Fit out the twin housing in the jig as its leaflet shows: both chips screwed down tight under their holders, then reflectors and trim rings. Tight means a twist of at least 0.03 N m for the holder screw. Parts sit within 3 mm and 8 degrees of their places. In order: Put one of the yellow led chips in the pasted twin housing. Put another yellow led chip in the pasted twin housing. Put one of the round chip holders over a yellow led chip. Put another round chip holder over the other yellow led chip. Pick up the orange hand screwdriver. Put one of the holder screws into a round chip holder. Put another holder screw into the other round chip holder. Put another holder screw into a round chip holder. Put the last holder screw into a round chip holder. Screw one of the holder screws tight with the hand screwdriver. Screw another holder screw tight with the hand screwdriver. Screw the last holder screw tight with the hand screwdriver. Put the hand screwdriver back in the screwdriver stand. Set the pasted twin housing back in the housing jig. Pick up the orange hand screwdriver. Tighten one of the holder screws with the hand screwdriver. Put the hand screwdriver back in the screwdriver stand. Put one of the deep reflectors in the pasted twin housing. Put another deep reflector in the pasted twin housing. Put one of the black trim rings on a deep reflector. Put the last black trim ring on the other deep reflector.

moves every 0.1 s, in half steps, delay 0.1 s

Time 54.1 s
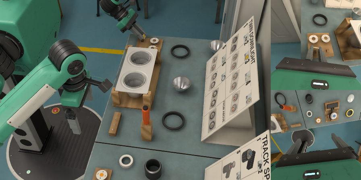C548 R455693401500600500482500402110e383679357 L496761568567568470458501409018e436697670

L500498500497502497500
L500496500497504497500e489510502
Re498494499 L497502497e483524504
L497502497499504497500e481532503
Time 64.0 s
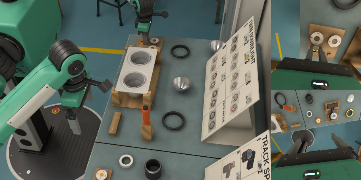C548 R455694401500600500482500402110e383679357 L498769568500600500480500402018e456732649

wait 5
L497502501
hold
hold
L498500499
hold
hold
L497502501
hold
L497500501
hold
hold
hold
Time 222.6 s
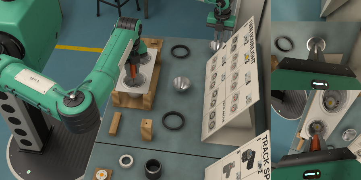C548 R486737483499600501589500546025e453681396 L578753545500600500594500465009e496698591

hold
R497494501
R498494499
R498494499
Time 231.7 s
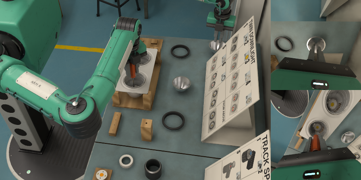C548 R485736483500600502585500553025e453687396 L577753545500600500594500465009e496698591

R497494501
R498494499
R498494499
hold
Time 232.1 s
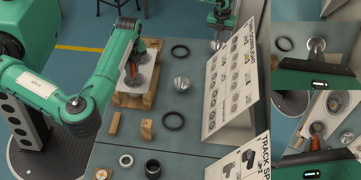C548 R485736483499600502584500555025e453687396 L577753545500600500594500465009e496697591

hold
hold
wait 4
R496498499501480498500
R496498499501446498500
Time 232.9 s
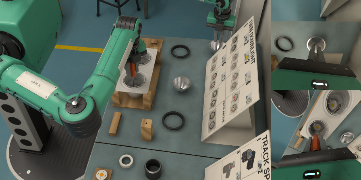C548 R485735483499600502583500556025e453687396 L577753545500600500594500465009e496698591

R498498499500422500500
R497498501498414499500
R497498501500414500500
R497498501500414500500
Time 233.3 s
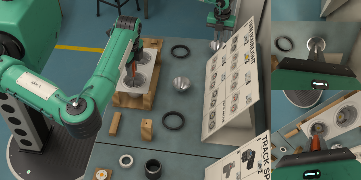C548 R485735483499600501540499592025e453688396 L577753545500600500594500465009e496698591

R498500499500414500500
R498498499500412500500
R498498499500412500500
R497498501500412500500e503498503
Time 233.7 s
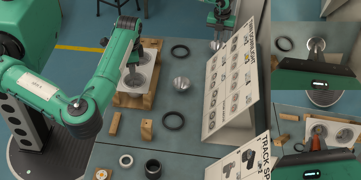C548 R485735483498600500478499598025e454689396 L577753545500600500594500465009e496698591

R497498501500414500500
R496498499501414498500
R496500499501412498500
R500498500500412500500
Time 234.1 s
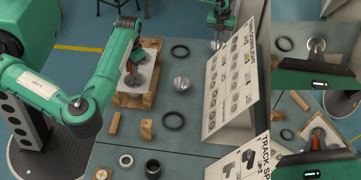C548 R485735483499600499424500565025e454689397 L577753545500600500594500465009e496697591

R497498501498412499500
R497498501498412499500
R498498499500412500500
R498498499500414500500
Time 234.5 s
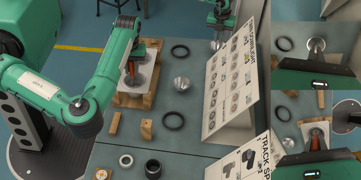C548 R485735483500600498400500506025e454690397 L577753545500600500594500465009e496697591

R498498499500414500500
R498498499500412500500
R498498499500432500500
R498498499500466500500
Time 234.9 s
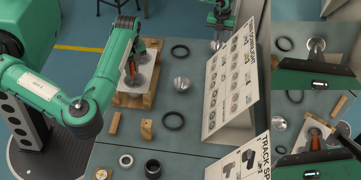C548 R485735483501600499416500446025e454690397 L577753545500600500594500465009e496697591

hold
hold
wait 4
R500498500
hold
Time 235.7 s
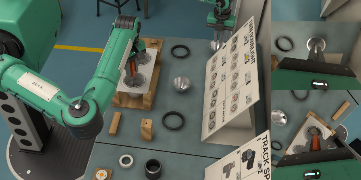C548 R485735483501600499420500440025e454691397 L577753545500600500594500465009e496697591

R499498502
hold
hold
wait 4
R498502499
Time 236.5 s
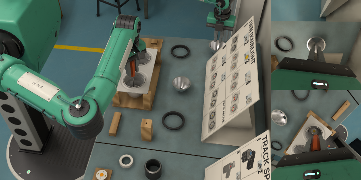C548 R486735483501600499420500440025e454690397 L577753545500600500594500465009e496697591

R498504499
R498504499
R498502499
R496504500e503514503
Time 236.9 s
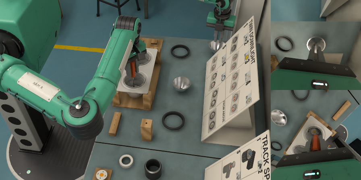C548 R486736483501600499420500440025e454691397 L577753545500600500594500465009e496697591

R496504500
R497502501
R498504499
R498502499
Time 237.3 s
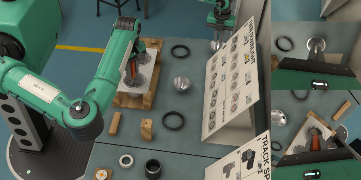C548 R486737483501600499420500440025e454692397 L577753545500600500594500465009e496698591

hold
hold
R497504501
hold
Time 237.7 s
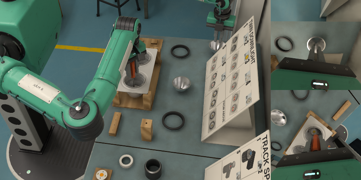C548 R486737483501600499420500440025e454693397 L577753545500600500594500465009e496698591

hold
R498506499
R497506501500512500500
R497506501500534500500
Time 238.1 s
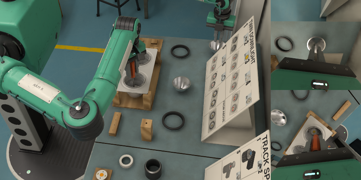C548 R486737483501600499420500440025e454692397 L577753545500600500594500465009e496698591

R497506501500548500500
R498506499502554501500
R499506497502554501500
R498506499500556500500
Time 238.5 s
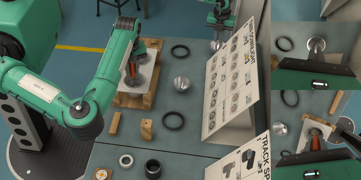C548 R485737483500600498404500471025e455693397 L577753545500600500594500465009e496698591

R498506499500556500500
R498506499500556500500
R498506499500554500500
R498506499500554500500
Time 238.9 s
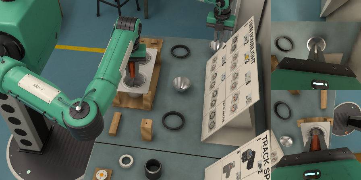C548 R485737483500600499401500511025e454693397 L577753545500600500594500465009e496698591

R498506499500556500500
R498506499500556500500
R498506499500554500500
R498506499500556500500
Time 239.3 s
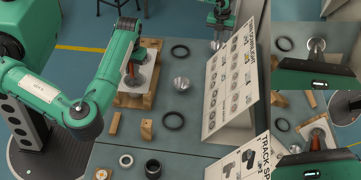C548 R485737483499600499412500548025e454693397 L577753545500600500594500465009e496698591

R497506501498556499500
R497506501498556499500
R498506499500556500500
R498506499500556500500
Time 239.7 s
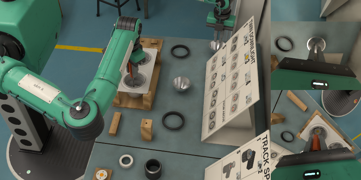C548 R485737484499600499438500579025e455693397 L577753545500600500594500465009e496698591

R498506499500554500500
R498506499500556500500
R498506499500556500500
R498506499500554500500
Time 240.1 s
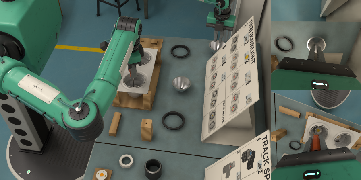C548 R485737483499600500474499597025e454693397 L577753545500600500594500465009e496698591

R498506499500556500500
R498506499500556500500
R497508501498556499500
R497506501498556499500
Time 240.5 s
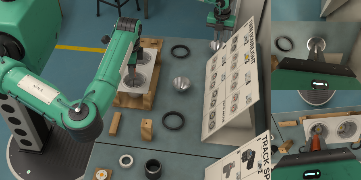C548 R485737483499600501514499599025e454693396 L577753545500600500594500465009e496698591

R498506499500554500500
R499506497502554501500
R498508499500556500500
R500506500499556502500
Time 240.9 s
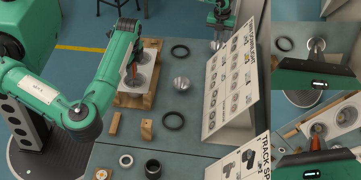C548 R485737483500600502551499586025e454693396 L577753545500600500594500465009e496698591

R500506500499556502500
R498506499500556500500
R497502501498542499500
R495496502498516499500
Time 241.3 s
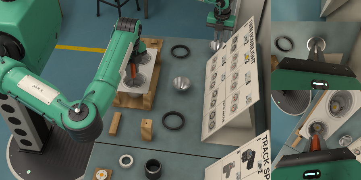C548 R485737484500600502581499559025e454694396 L577753545500600500594500465009e496698591

R496496499500498500500
R497496501500490500500
R497496501500492500500
R497494501
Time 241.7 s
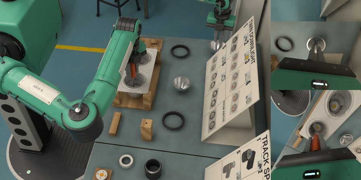C548 R485736484500600501580499560025e454693396 L577753545500600500594500465009e496698591

R498494499
R498494499
R498494499
hold
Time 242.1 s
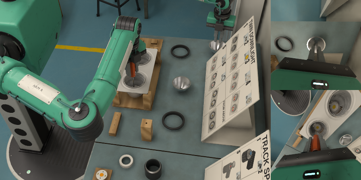C548 R485735484500600501580499560025e454693396 L577753545500600500594500465009e496698591

hold
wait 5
R497498501500480500500
R498498499500446500500
R498498499500422500500
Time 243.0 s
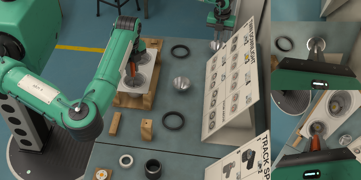C548 R485735484500600501576499564025e454693397 L577753545500600500594500465009e496698591

R498498499500416500500
R497498501500414500500
R497498501500414500500
R498498499500412500500
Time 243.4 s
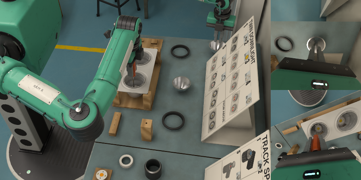C548 R485735484499600501527500596025e454693397 L577753545500600500594500465009e496698591

R498498499500412500500
R498498499500414500500
R498498499500414500500
R498498499500412500500
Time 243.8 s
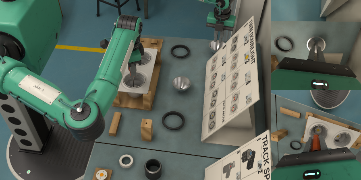C548 R485735484498600500464500593025e455694398 L577753545500600500594500465009e496698591

R498498499500412500500
R496498499500412500500
R496498500500412500500
R497498501500414500500e500496500
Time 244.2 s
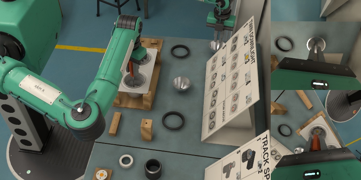C548 R485735483499600499415500552025e455695398 L577753545500600500594500465009e496698591

R498498499500414500500 Le501502487
R498498499500412500500
R498502499500412500500
R500496500500414500500
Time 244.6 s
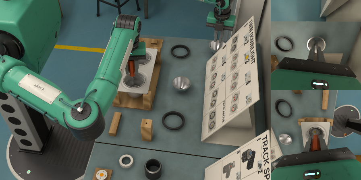C548 R485735483500600498400499491025e455694398 L577753545500600500594500465009e496698591

R498498499500414500500
R498498499500432500500
R498498499500466500500
hold
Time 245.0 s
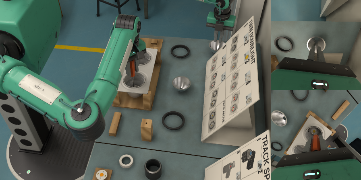C548 R485735483501600498422500438025e455695398 L577753545500600500594500465009e496698591

hold
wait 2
R497500501
R497502501
R497504501
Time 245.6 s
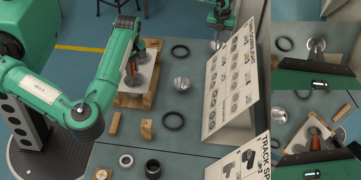C548 R486735483501600498424500434025e455695398 L577753545500600500594500465009e496698591

R498504499
R498502499
R498502499
R497504501
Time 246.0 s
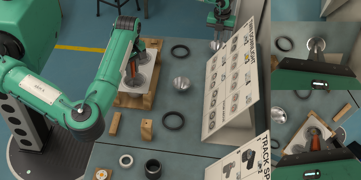C548 R486736483501600498424499434025e455695398 L577753545500600500594500465009e496698591

R497504501
R497504501
R500504500
hold
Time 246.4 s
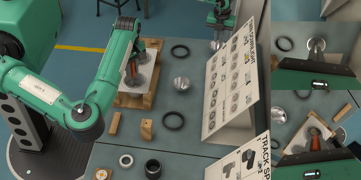C548 R485737483501600498424499435025e455695398 L577753545500600500594500465009e496698591

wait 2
R498504499
hold
R498506499
R498506499500512500500
R498506499500532500500
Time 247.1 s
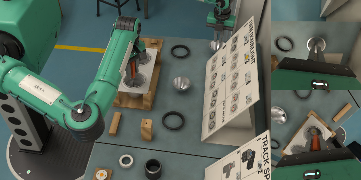C548 R486737483501600498424499434025e455696398 L577753545500600500594500465009e496698591

R498506499500548500500
R498506499500554500500
R498506499500556500500
R498506499500556500500
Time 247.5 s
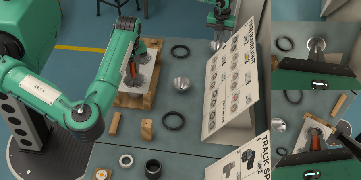C548 R486737483500600498408499460025e455696398 L577753545500600500594500465009e496698591

R498506499500556500500
R498506499500556500500
R498506499500556500500
R498506499500554500500
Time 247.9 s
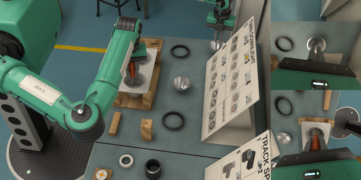C548 R486737483499600499400499499025e455696398 L577753545500600500594500465009e496698591

R497506501498554499500
R497506501498556499500
R498506499500556500500
R496506499501556498500
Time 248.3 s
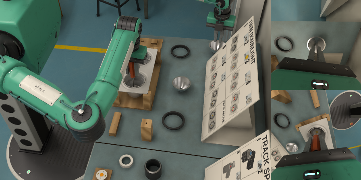C548 R485737484499600498407499538025e455697398 L577753545500600500594500465009e496698591

R496506499501556498500
R498506499500554500500
R500506500499556502500
R498506499500556500500
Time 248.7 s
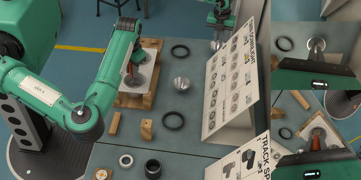C548 R485737483499600500429499571025e455697398 L577753545500600500594500465009e496698591

R498506499500556500500
R498506499500556500500
R498506499500556500500
R498506499500556500500
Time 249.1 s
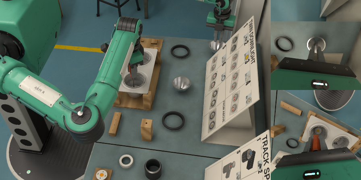C548 R485737484498600500463499593025e454698398 L577753545500600500594500465009e496698591

R498506499500556500500
R498506499500554500500
R498506499500556500500
R498506499500556500500
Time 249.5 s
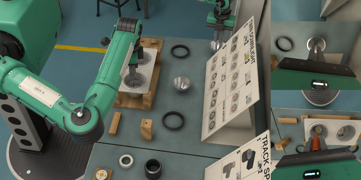C548 R485737484499600501502499600025e454698397 L577753545500600500594500465009e496698591

R497506501498556499500
R499506502497556501500
R500506500499556502500
R498506499500556500500
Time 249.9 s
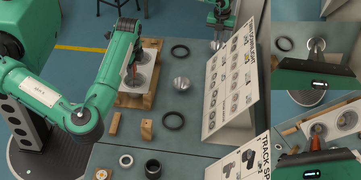C548 R485737484499600501541499591025e454698397 L577753545500600500594500465009e496698591

R496506499501554498500
R498506499500554500500
R500502500499542502500
R496496499500516500500
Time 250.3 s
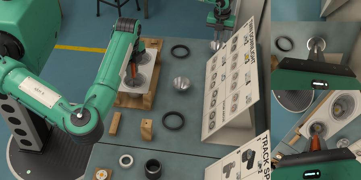C548 R485737484500600502573499568025e454699397 L577753545500600500594500465009e496698591

R498496499500498500500
R498496499500492500500
R498496499500492500500
R498494499
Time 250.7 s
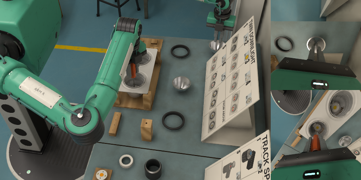C548 R486737484499600502576499564025e454699397 L577753545500600500594500465009e496698591

R498492499
hold
R497496501
R497496501
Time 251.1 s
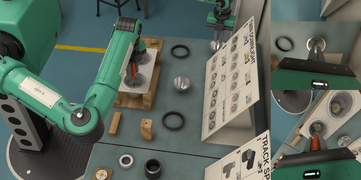C548 R486736483500600502575499566025e454698397 L577753545500600500594500465009e496698591

hold
hold
hold
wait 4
R498498499500480500500
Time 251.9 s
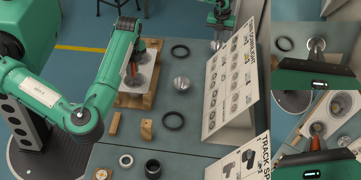C548 R486735484500600502575499566025e454698397 L577753545500600500594500465009e496698591

R498498499500446500500
R496498499501422498500
R496498500501416498500
R497498501500414500500
